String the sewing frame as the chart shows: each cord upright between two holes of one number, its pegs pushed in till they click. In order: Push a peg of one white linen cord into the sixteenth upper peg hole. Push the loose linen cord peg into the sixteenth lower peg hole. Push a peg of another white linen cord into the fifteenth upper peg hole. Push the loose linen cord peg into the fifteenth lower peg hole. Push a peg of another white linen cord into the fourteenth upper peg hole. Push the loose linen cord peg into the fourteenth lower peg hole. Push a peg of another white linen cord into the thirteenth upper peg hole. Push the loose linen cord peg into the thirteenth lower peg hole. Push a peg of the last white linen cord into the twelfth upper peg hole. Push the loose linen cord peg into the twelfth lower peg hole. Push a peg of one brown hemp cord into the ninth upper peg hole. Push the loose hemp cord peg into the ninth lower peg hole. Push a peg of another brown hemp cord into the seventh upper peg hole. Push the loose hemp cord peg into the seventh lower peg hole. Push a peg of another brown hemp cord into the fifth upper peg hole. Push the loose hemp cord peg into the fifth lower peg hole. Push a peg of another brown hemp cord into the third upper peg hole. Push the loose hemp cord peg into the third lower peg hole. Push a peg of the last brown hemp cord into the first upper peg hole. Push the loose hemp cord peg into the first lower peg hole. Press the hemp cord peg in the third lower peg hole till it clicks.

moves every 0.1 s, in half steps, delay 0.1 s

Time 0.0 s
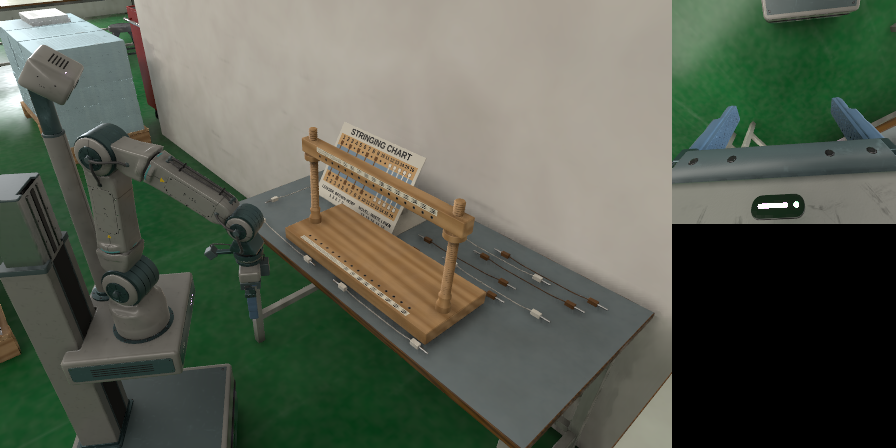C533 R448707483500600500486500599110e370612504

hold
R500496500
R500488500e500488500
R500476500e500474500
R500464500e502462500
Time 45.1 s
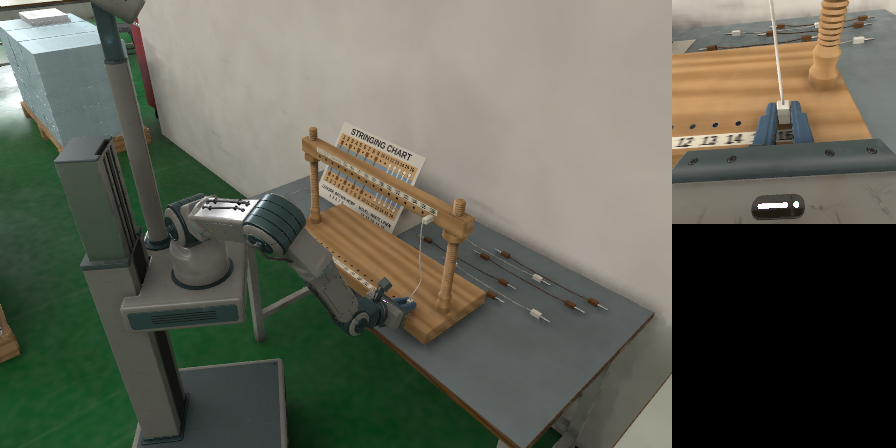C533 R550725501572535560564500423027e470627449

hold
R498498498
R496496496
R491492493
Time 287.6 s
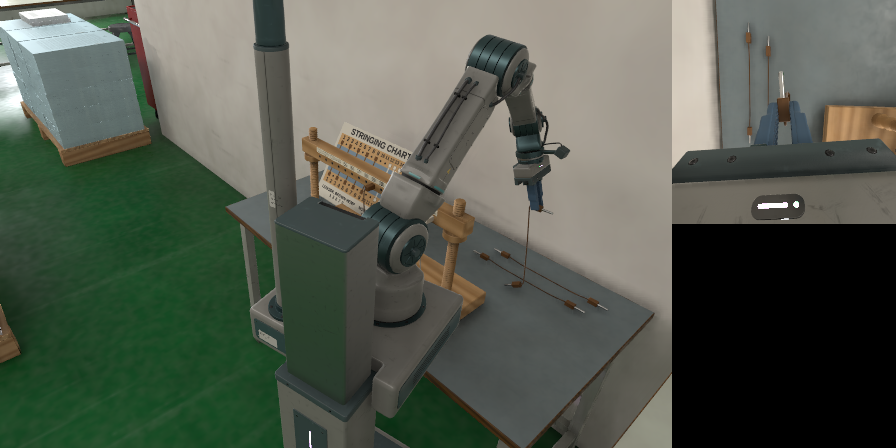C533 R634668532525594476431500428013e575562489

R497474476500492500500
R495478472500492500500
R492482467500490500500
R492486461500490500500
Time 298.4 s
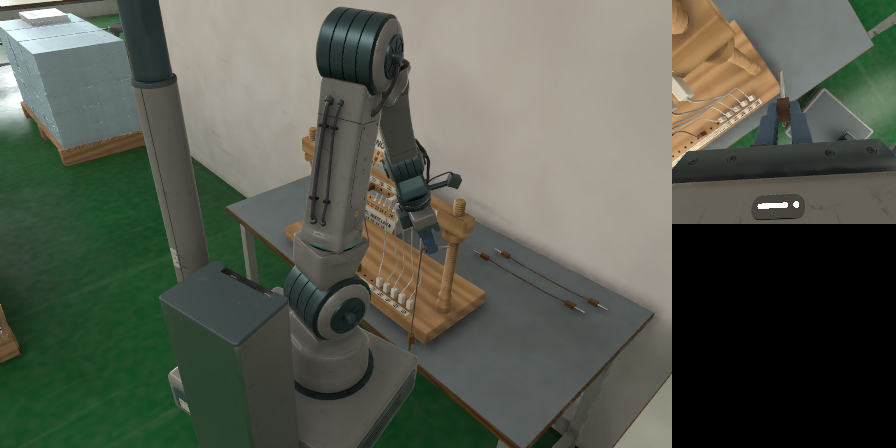C533 R551659475533594506518500402013e508538418

R443496569500484500500
R441498569500484500500
R444500571500484500500
R446500572502484500500
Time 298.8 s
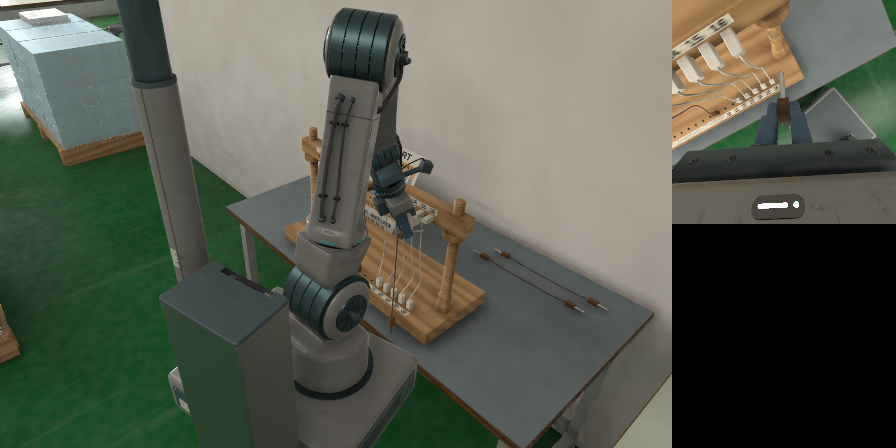C533 R539659489533594509529499404013e510539424

R448498572502486502500
R446498572500486502500
R446500572500486500500
R444504571500486500500
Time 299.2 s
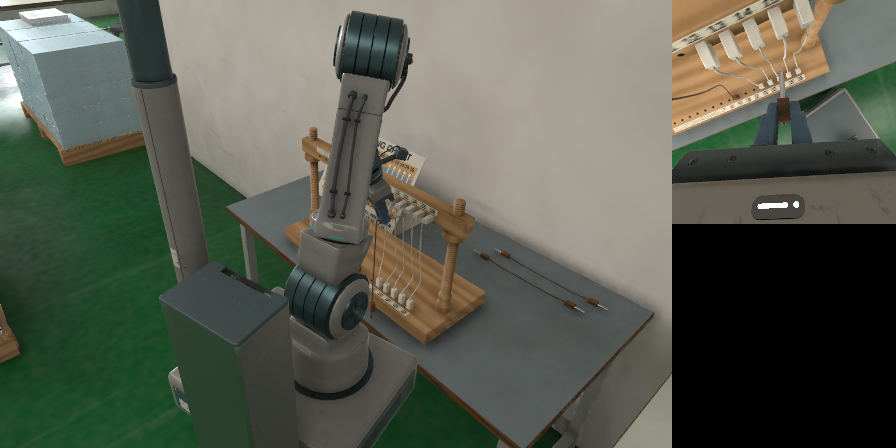C533 R527658505531594513539500408013e513542433

R443504569500486500500e514524551
R447502568502486500500e512526551
R451502568502486500500
R453502564500486500500
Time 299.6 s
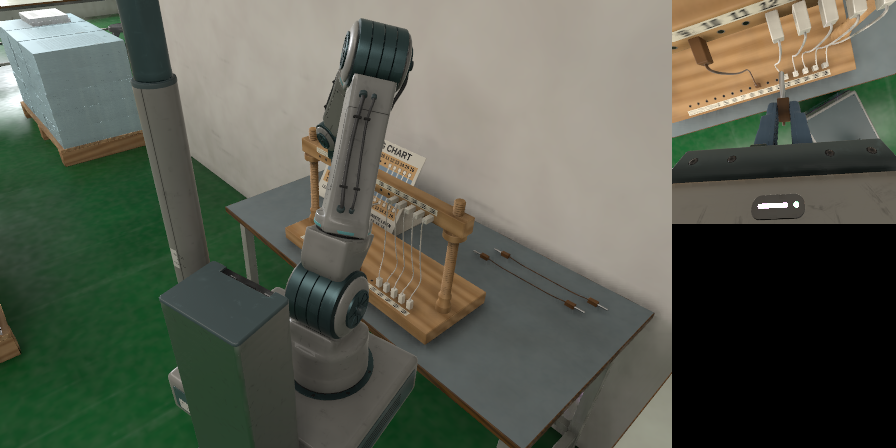C533 R514659521530594517549500413013e515548447

R454502559500486500500
R458502557502488500500
R462502555502490502500
R471502549500490500500
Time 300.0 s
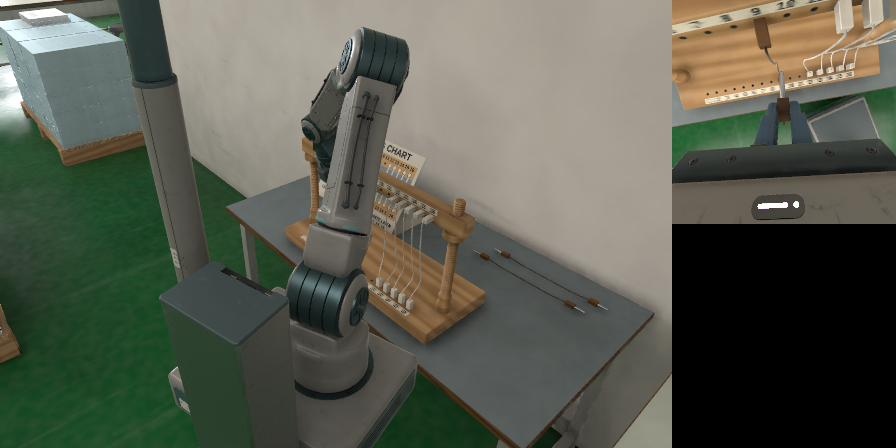C533 R505660534528594519557500418013e515554457

R479500545500490500500
R486500540500492500500
R492500533500494500500
R499500528
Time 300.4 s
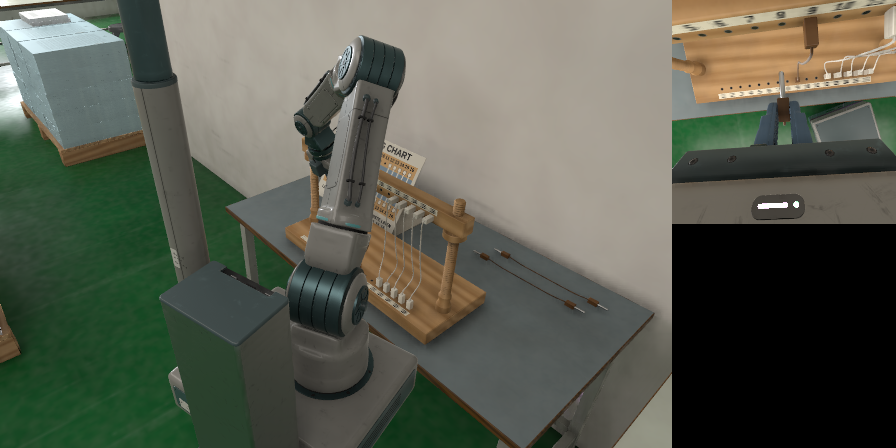C533 R500660543527594521562499422013e515558463

R503502524502498500500
R506502519502498500500
R508500515
R509500511
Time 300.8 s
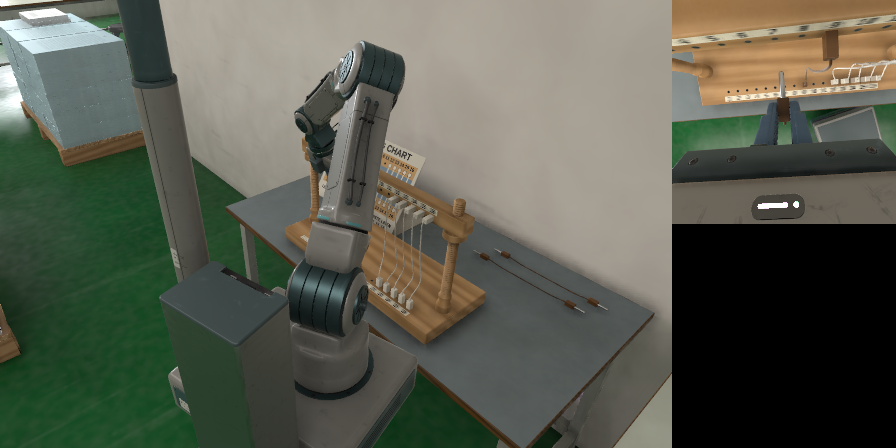C533 R501660548526594522564500423013e515561465

R511500509
R509500507
R507498505
R504500504
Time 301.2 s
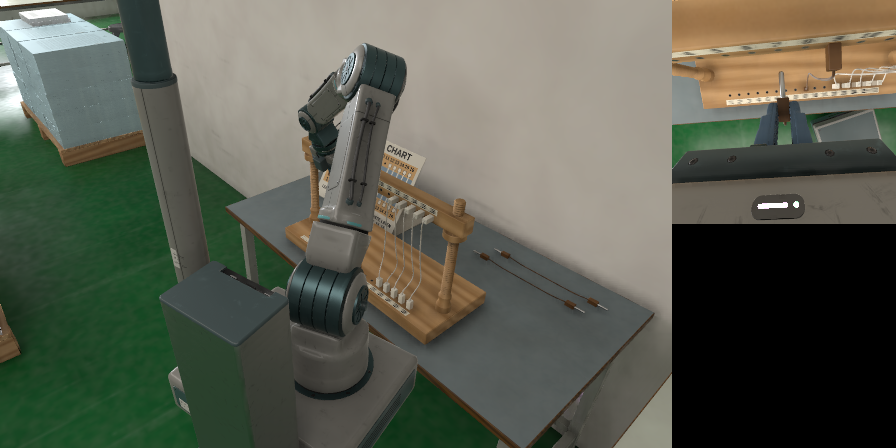C533 R503660550526594522564500423013e516561466

hold
R502500502
hold
hold
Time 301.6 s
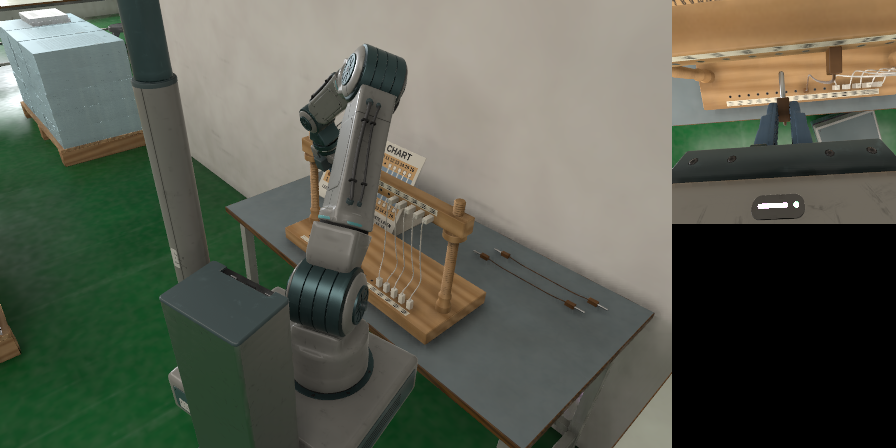C533 R503660550526594522564500423013e516562466

hold
hold
hold
R502500502500498500500
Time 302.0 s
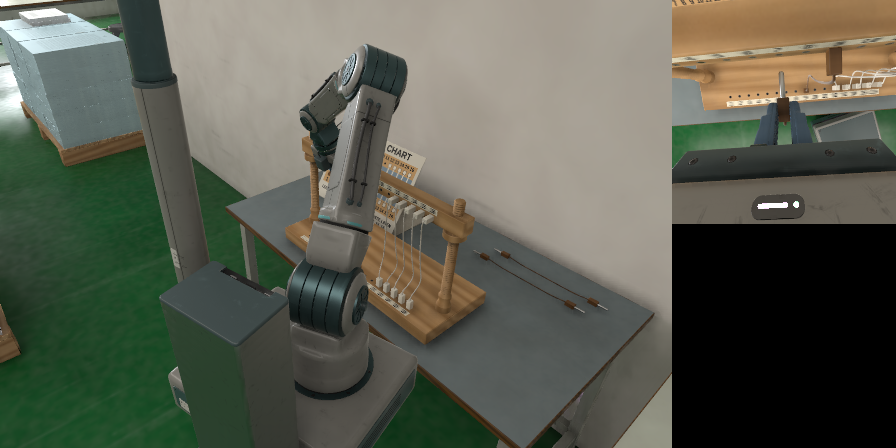C533 R503660550526594522564500423013e516562466

R504500504
R507500505
R507500507
R507500507
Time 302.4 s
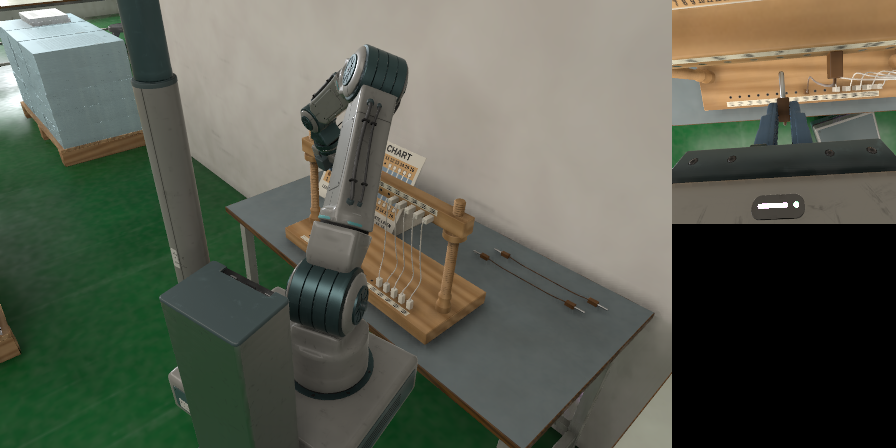C533 R504660551526594522564500423013e517562466

R509500505
R508500503
R508500503
R507500505
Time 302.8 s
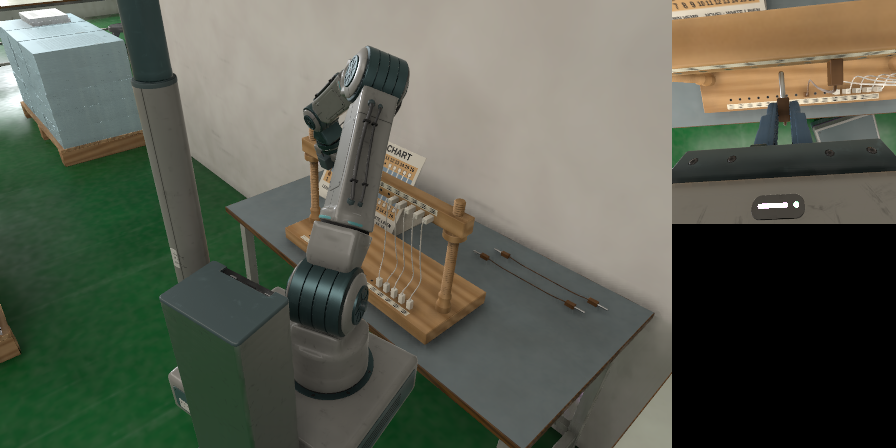C533 R506661552526594522564500423013e517563467

R507498505
R504498504
R504498504
R507500505
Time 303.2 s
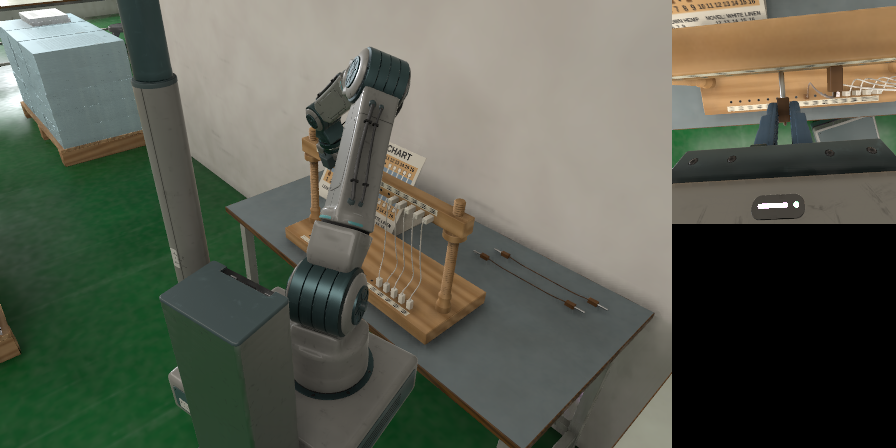C533 R507660553526594522564500423013e518563467

R509500505
R509500507
R509500507
R509498507
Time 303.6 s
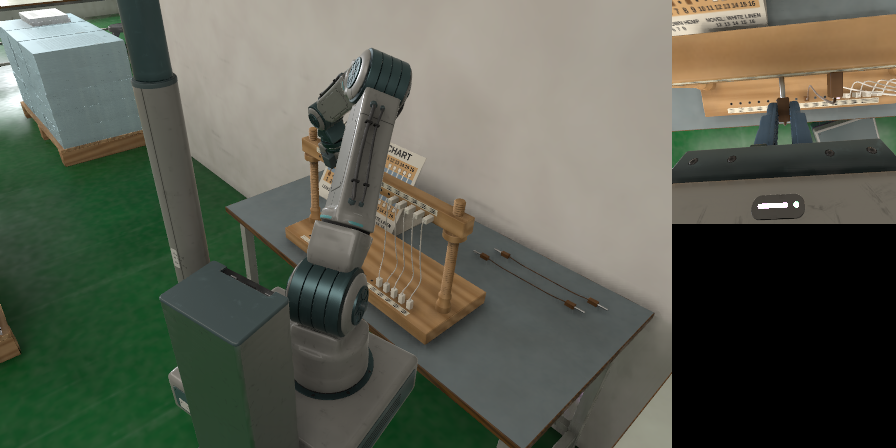C533 R509661554526594522564500423013e519564468

R507498507
R509498509500500500500
R511500511
R511500511
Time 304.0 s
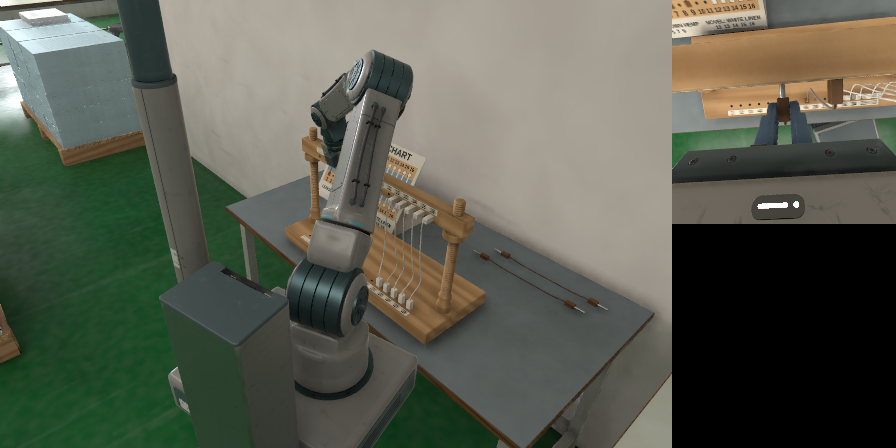C533 R510660555526594521564500423013e519565469

R511500509
R511500511
R513500513
R513500511
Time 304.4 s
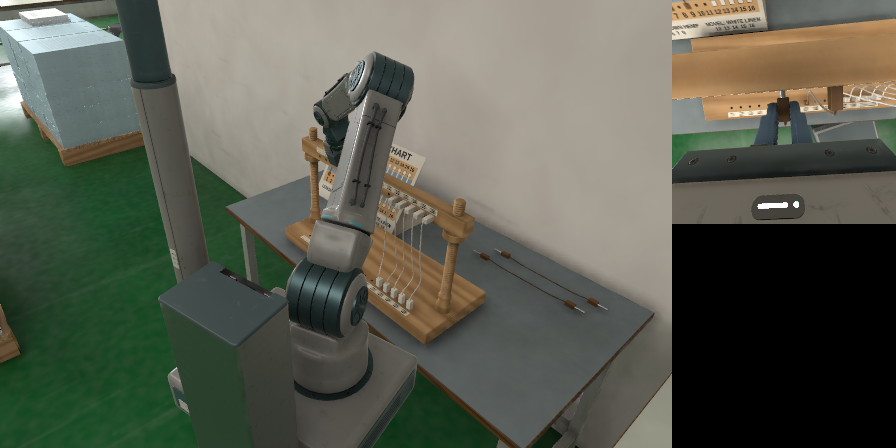C533 R512660557526594521564500423013e520566469

R511500511
hold
R507500505
R502500502
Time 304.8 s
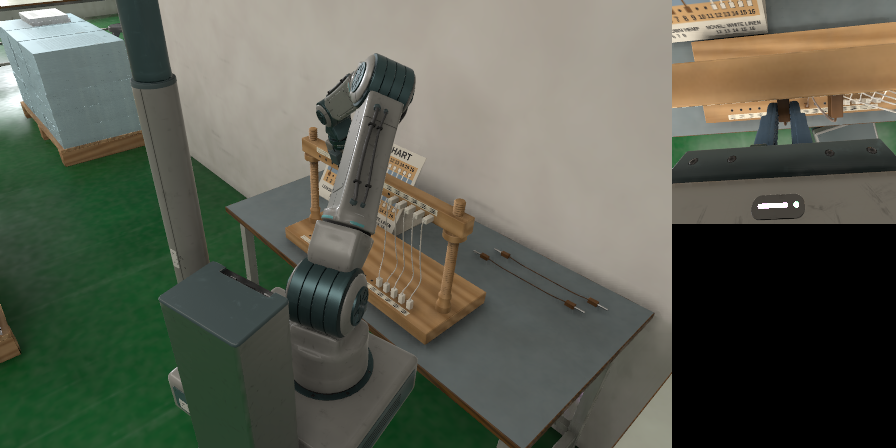C533 R513660558526594521564500423013e521567470

R500500500
R498500498
R496498496
R498498498
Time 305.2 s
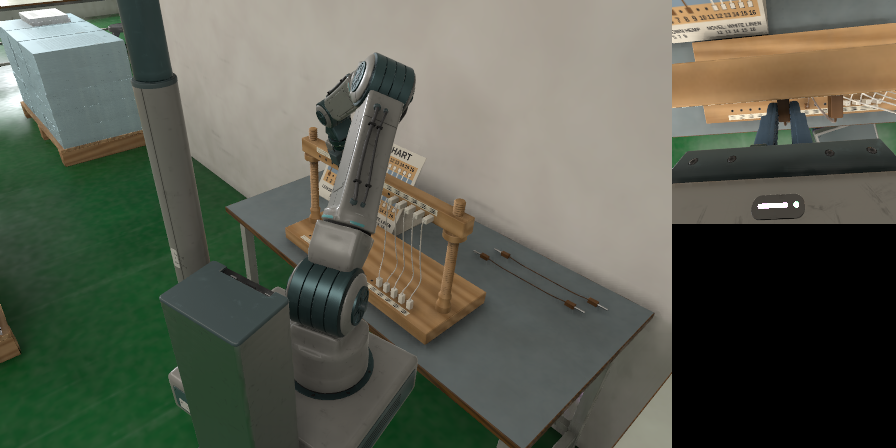C533 R513661558526594522564500423013e520566469

R502498500
hold
hold
hold
